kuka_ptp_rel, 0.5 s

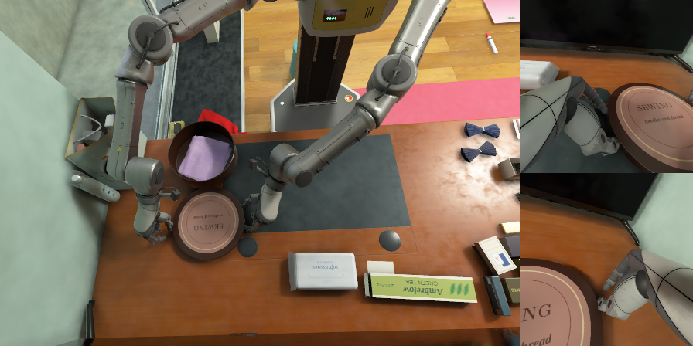R joints 71 73 -104 51 -66 24 -152, 739 -611 19, 13 18 -98, 82 -57 0, 6, tips 16 37 133, 16 71 135, 7 47 81, -10 44 71. L joints 84 -10 -78 31 -129 32 -82, 702 -362 17, 7 -65 -76, -99 -11 0, 34, tips 13 -14 134, 16 -81 135, 6 -47 78, -11 -43 69. Torso joints 609. Camera 882 -265 856, -36 -5 -93, 3 100 -7

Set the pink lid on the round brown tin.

R: PTP_REL {A1 -0.04, A2 0.10, A3 0.26, A4 -0.15, A5 0.18, A6 0.23, A7 -0.41}
R: GRIP(31.4)
R: SET_thumb({thumb_x -0.7, thumb_y -5.7, thumb_z 0.1})
L: PTP_REL {A1 0.17, A2 0.58, A3 -0.25, A4 1.11, A5 -0.23, A6 0.41, A7 0.77}
L: GRIP(15.7)
L: SET_thumb({thumb_x 0.2, thumb_y 9.1, thumb_z 2.0})
L: SET_index({index_x -1.0, index_y -10.3, index_z 2.7})
L: SET_middle({middle_x 0.1, middle_y 0.1, middle_z -4.5})
L: SET_ring({ring_x 0.0, ring_y -1.1, ring_z -5.4})
